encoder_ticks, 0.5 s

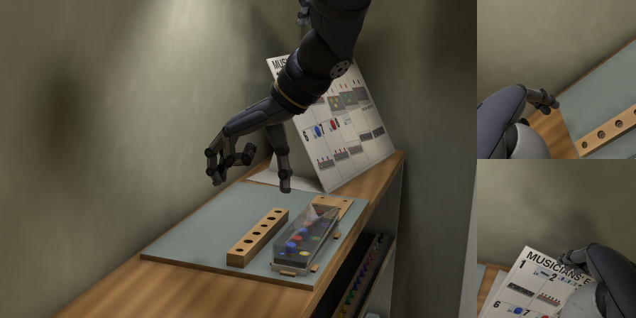R joints 96 12 -83 95 -120 93 -100, 551 46 344, 0 0 -100, 100 0 0, 96, tips 15 -12 123, 21 106 124, 4 106 125, -13 107 122, -28 104 102. L joints -15 118 -33 129 14 -34 117, 378 450 142, 0 0 -100, -93 -36 0, 88, tips 15 5 124, 24 -98 126, 6 -98 125, -10 -40 66, -21 -39 59. Torso joints 774. Camera -274 1198 446, 65 -71 -27, -74 -68 3
3145,2180,1108,3127,685,3106,916,96,15,-12,123,21,106,124,4,106,125,-13,107,122,-28,104,102,1881,3393,1670,3521,2212,1660,3382,88,15,5,124,24,-98,126,6,-98,125,-10,-40,66,-21,-39,59,774

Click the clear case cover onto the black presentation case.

3145,2180,1109,3127,685,3106,916,96,15,-12,123,21,106,124,4,106,125,-13,107,122,-28,104,102,1914,3447,1631,3461,2235,1767,3381,90,15,5,124,24,-99,126,6,-99,125,-10,-40,66,-21,-39,59,774
